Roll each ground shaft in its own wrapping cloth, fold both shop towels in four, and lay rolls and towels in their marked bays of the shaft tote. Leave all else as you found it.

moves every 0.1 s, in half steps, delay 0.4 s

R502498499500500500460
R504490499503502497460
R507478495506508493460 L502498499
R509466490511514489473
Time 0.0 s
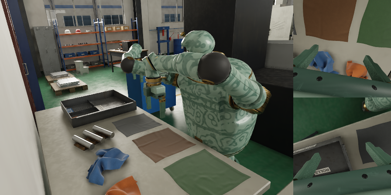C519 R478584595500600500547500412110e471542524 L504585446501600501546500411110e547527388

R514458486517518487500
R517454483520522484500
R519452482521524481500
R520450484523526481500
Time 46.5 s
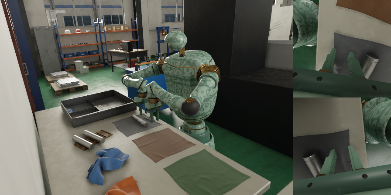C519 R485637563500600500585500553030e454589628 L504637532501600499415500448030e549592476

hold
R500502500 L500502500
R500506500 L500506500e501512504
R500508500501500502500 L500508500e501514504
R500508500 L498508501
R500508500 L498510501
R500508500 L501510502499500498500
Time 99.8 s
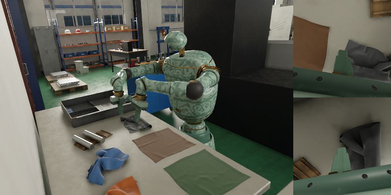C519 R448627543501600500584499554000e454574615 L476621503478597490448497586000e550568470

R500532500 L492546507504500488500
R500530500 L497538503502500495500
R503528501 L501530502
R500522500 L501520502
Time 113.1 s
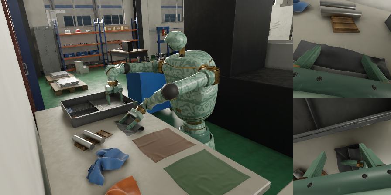C519 R438613560500600500584500554080e450565631 L453638523425545452447502585100e526576495

L497498497
L499494498
L499488498
L503484501
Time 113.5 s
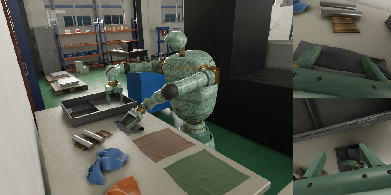C519 R438613560500600500584500554080e450565631 L453638522425544451447502585100e526576495

L512480510
L526476518
L535474523
L537474524
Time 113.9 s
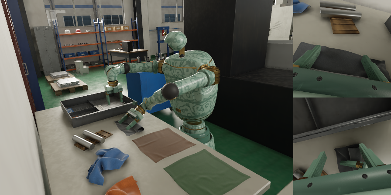C519 R437613560500600500584500554080e450565631 L453637522424544452447502585100e526576494

L535478523
L528486517
L516492509
L505496502
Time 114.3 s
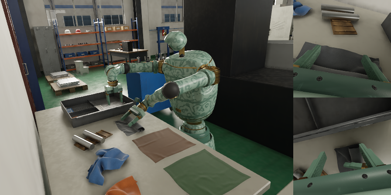C519 R437613560500600500584500554080e450565631 L457632525424544452447501585100e527574493

hold
hold
hold
L503504501
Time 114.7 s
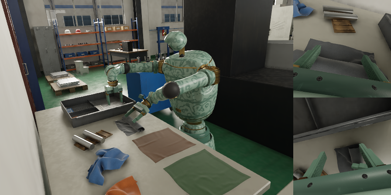C519 R437613560500600500584500554080e450565631 L463629528424544452447501585100e527574493

L503508503
L505508502
L505506502
L505506502
hold
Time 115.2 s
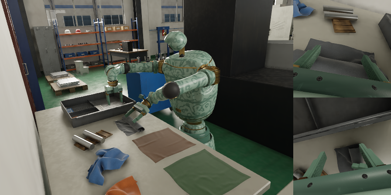C519 R437613560500600500584500554080e450565631 L463630528424544452447501585100e527574493

L503504501
L503504501
L503504501e497496503
L503504501
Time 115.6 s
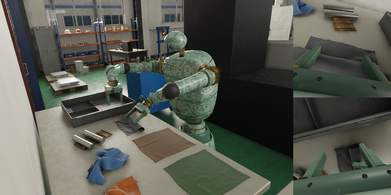C519 R437613560500600500584500554080e450565631 L464631529424544452447501585100e527576493

L503504503
L500498500
L500498500
hold
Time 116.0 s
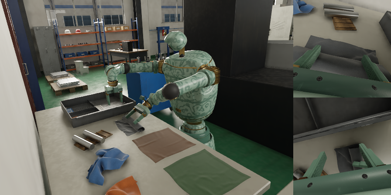C519 R437613560500600500584500554080e450565631 L464632529424544452447502585100e527576493

hold
hold
hold
hold
